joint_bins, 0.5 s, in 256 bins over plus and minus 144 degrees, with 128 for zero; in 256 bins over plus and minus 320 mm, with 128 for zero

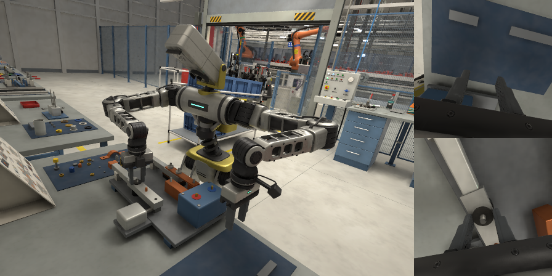R joints 79 23 -91 102 -101 87 5, 396 -39 94, 0 0 -100, -96 26 0, 34. L joints 116 79 -119 105 -86 85 -71, 389 413 167, 0 0 -100, 100 -9 0, 45. Torso joints 427. Base. Camera 865 646 588, -75 -57 -34, -63 77 10

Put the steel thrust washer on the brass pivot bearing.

128 128 128 128 128 128 128 115 128 128 128 128 128 128 128 105 128 128 128 128
